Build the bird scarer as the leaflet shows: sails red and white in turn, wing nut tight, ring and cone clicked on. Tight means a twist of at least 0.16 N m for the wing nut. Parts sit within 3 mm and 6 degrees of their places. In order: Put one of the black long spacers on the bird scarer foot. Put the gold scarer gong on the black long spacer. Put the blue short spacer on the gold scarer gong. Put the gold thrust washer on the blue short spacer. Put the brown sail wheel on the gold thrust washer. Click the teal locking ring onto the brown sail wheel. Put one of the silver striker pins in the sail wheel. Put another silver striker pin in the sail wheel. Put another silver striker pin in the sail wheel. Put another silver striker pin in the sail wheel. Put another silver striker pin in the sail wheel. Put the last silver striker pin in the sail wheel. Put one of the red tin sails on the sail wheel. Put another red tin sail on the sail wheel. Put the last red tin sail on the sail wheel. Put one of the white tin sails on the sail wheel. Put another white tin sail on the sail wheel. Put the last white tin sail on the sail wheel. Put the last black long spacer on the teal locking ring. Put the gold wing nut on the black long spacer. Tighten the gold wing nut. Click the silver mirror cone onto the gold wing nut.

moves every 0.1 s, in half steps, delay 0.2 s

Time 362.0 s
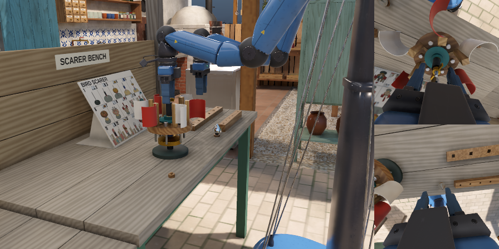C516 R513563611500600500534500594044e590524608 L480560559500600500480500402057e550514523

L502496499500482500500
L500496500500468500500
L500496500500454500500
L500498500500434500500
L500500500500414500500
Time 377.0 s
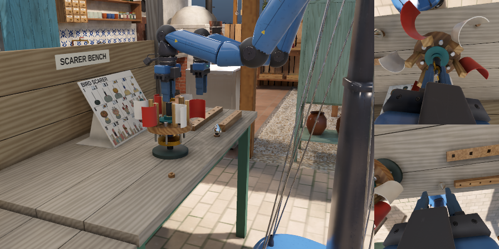C516 R513563611500600500534500594044e590524608 L480560559500600500437500422017e550514522

L500500500500506500500
L500500500500520500500
L500502500500538500500
L500502500500558500500
L500504500500574500500
L500504500500580500500
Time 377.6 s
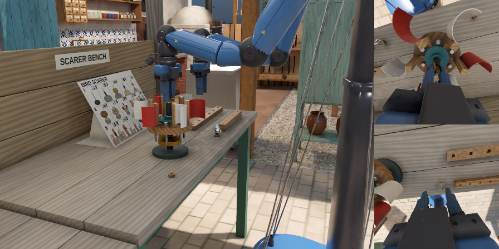C516 R513563611500600500534500594044e590524608 L480560559500600500418500443017e550514522

L500502500500582500500
L500502500500582500500
L500502500500582500500
L500504500500584500500
L500502500500584500500
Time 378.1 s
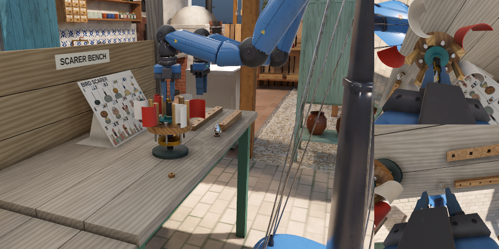C516 R513563611500600500534500594044e590524608 L480560559500600500402500518017e550514522

L500502500500582500500
L500502500500582500500
L500502500501582502500
L500502500501582502500
L500502500500582500500
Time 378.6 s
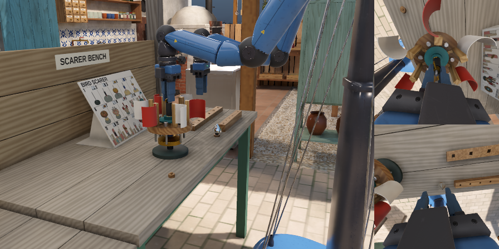C516 R513563611500600500534500594044e590524608 L480560559500600500445500583017e550514522

L500502500500582500500
L500502500500584500500
L500502500500584500500
L500502500500580500500
L500502500500572500500
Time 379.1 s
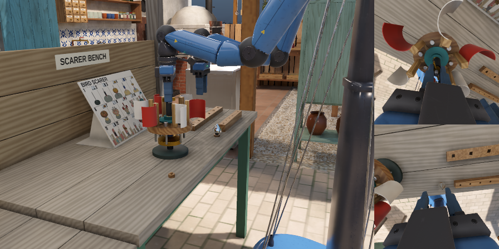C516 R513563611500600500534500594044e590524608 L480560559500600500522500598017e550514523

L500502500500566500500
L500502500501558502500
L500502500501554502500
L500502500500552500500
L500500500500488500500
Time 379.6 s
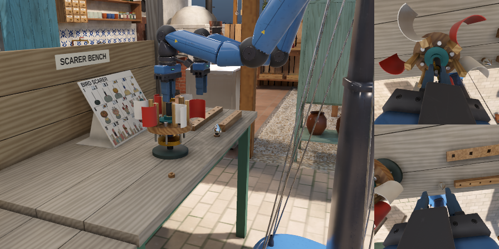C516 R513563611500600500534500594044e590524608 L480560559500600500574500567017e550514522

hold
hold
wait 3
L500502500500502500500
L500502500500504500500
L500504500500506500500
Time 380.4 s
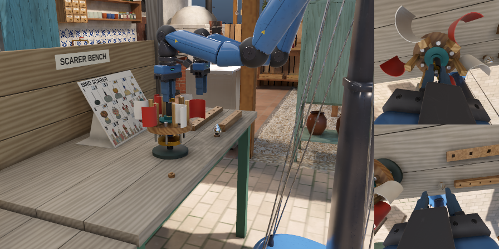C516 R513563611500600500534500594044e590524608 L480560559500600500571500570017e550514522

L500504500500508500500
L500504500500508500500
L500504500500508500500
L500504500500506500500
L500504500500504500500
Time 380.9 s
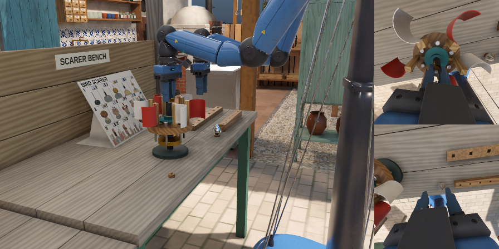C516 R513563611500600500534500594044e590524608 L480560559500600500575500566017e550514522

L500504500500504500500
L500504500500504500500
L500504500500504500500
hold
L500504500500504500500
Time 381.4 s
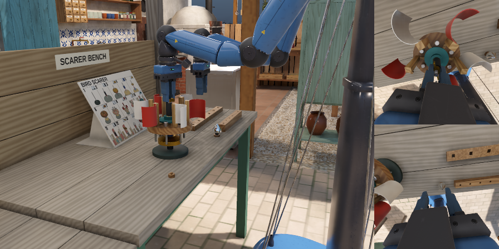C516 R513563611500600500534500594044e590524608 L480560559500600500576500565017e550514522

hold
L500504500500504500500
hold
L500504500500504500500
hold
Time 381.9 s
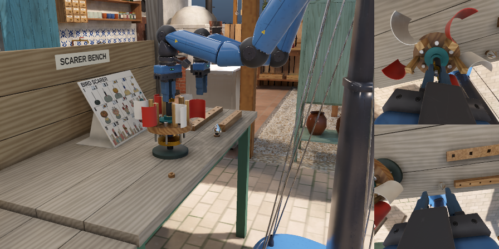C516 R513563611500600500534500594044e590524608 L480560559500600500577500563017e550514522

L500504500500506500500
L500504500500508500500
L500504500500508500500
L500504500500508500500
L500504500500508500500
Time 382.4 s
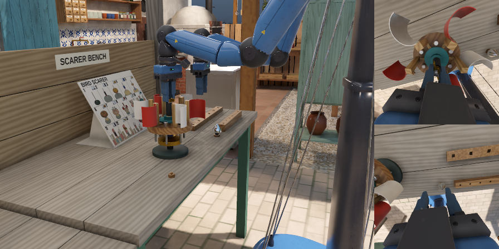C516 R513563611500600500534500594044e590524608 L480560559500600500580500560017e550514522

L500504500500508500500
L500504500500510500500
L500504500500510500500
L500504500500508500500
L500504500500508500500
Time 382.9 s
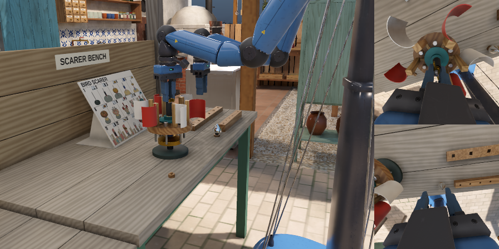C516 R513563611500600500534500594044e590524608 L480560559500600500584500554017e550514522

hold
L500506500500504500500
L500504500500504500500
L500504500500506500500
hold
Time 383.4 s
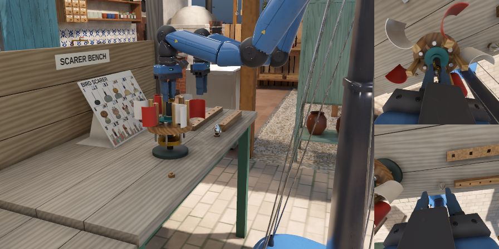C516 R513563611500600500534500594044e590524608 L480560559500600500586500552017e550514522

L500504500500504500500
L500504500500504500500
L500504500500504500500
L500504500500504500500
L500504500500506500500
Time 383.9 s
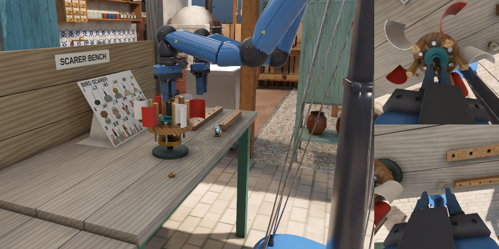C516 R513563611500600500534500594044e590524608 L480560559500600500587500550017e550514522

hold
L500504500500504500500
L500504500500506500500
L500504500500508500500
L500504500500510500500
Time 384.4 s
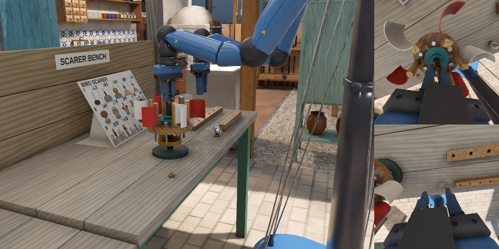C516 R513563611500600500534500594044e590524608 L480560559500600500588500547017e550514522

L500504500500510500500
L500506500500508500500
L500504500500508500500
L500504500500510500500
L500500500500500500500
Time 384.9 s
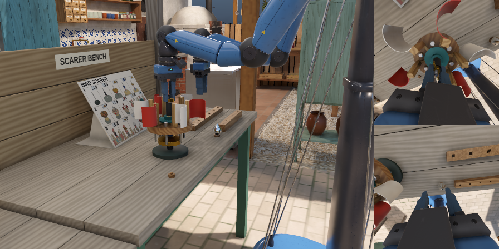C516 R513563611500600500534500594044e590524608 L480560559500600500591500542017e550514522

hold
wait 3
L498500501500502500500
L498500501500504500500
L498500501500506500500
hold
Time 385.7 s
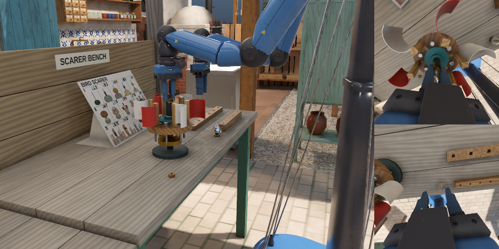C516 R513563611500600500534500594044e590524608 L480560559500600500591500542017e550514522

L498500501500508500500
L498500501500510500500
L498500501500510500500
hold
hold
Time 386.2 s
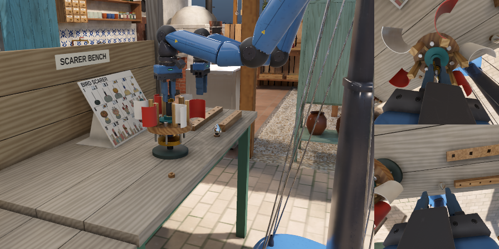C516 R513563611500600500534500594044e590524608 L480560559500600500592500539017e550514522

hold
hold
hold
hold
L498500501500508500527
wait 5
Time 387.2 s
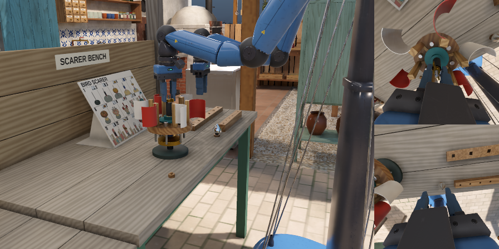C516 R513563611500600500534500594044e590524608 L480560559500600500593500537038e550514523

L502500499
hold
L502494499
L500484500
L500470500
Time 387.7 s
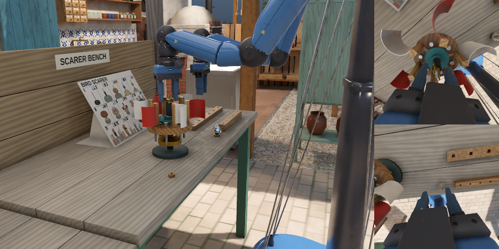C516 R513563611500600500534500594044e590524608 L480560559500600500593500536044e550514523

L501460502
L499460488
L493470466
L485484447
L480496436
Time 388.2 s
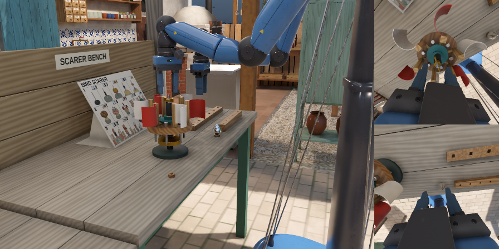C516 R513563611500600500534500594044e590524608 L480551556500600500593500536044e549514522

L479504432
L483506434
L483504436
L478502437
L479502434
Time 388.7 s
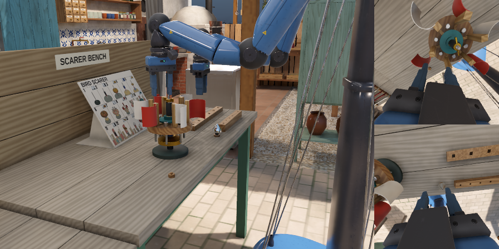C516 R513563611500600500534500594044e590524608 L475551538500600501593500536044e548515515

L483502434
L485504433
L483506434
L482506435
L483504436
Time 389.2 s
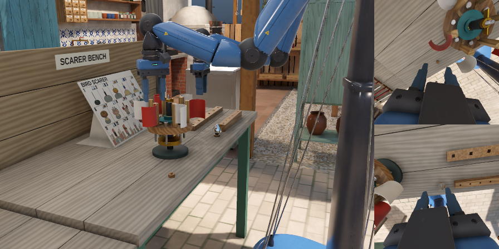C516 R513563611500600500534500594044e590524608 L470552519500600501593500536044e546514508

L485500443
L487500453
L489500466
L493500476
L497500485
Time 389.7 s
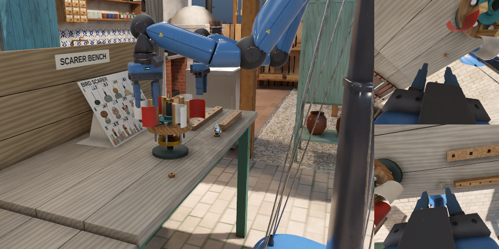C516 R513563611500600500534500594044e590524608 L466553505500600501593500536044e543513502

hold
hold
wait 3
L498500501
hold
hold
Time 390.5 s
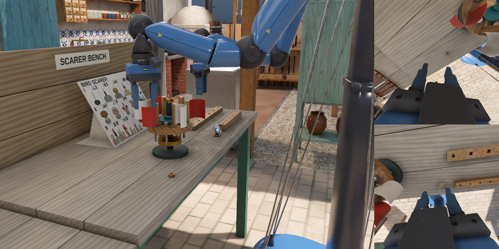C516 R513563611500600500534500594044e590524608 L465553503500600500593500536044e543513502

hold
R506508498500500500514
R515518497
R522528497
R526534499
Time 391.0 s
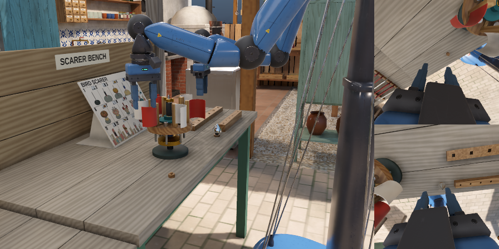C516 R514565611500600500534500594044e592524607 L465553503500600500593500536044e543513502

R533542499
R538548498
R540552499
R539556500
R532558500
